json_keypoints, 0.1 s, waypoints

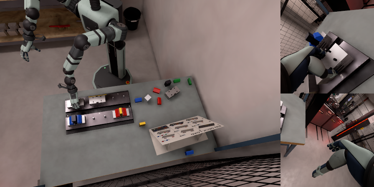R 539 -160 1178, 0 0 -100, 100 0 0, 81, tips 13 -10 103, 18 89 104, 3 90 105, -11 90 102. L 604 187 944, 1 -1 -100, -70 -71 0, 50, tips 12 -8 105, 17 -70 105, 3 -71 105, -11 -71 102. Base. Camera 753 757 2129, -38 -17 -91, -55 83 8
{"right": {"points": [539.0, -160.3, 1297.9, 488.5, -160.3, 1178.0, 589.1, -160.3, 1177.8], "thumb": [12.5, -10.3, 103.3], "index": [17.8, 89.0, 104.3], "middle": [3.3, 89.6, 105.3], "ring": [-10.5, 89.9, 102.2]}, "left": {"points": [603.1, 188.1, 1064.2, 579.4, 162.1, 944.2, 628.5, 211.9, 944.1], "thumb": [12.1, -8.0, 104.5], "index": [17.2, -70.3, 105.4], "middle": [3.4, -70.8, 105.2], "ring": [-10.7, -71.3, 102.2]}, "base": [0.0, 0.0, 0.000]}

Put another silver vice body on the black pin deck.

{"right": {"points": [539.2, -160.1, 1297.9, 488.8, -160.2, 1178.0, 589.4, -160.2, 1177.9]}, "left": {"points": [602.9, 187.8, 1066.4, 584.6, 167.4, 946.4, 623.6, 207.0, 946.5], "thumb": [15.0, -45.2, 94.5], "index": [16.8, -50.5, 102.4], "middle": [4.1, -58.0, 103.2], "ring": [-10.0, -65.9, 101.4]}, "base": [-0.2, -0.7, 0.000]}
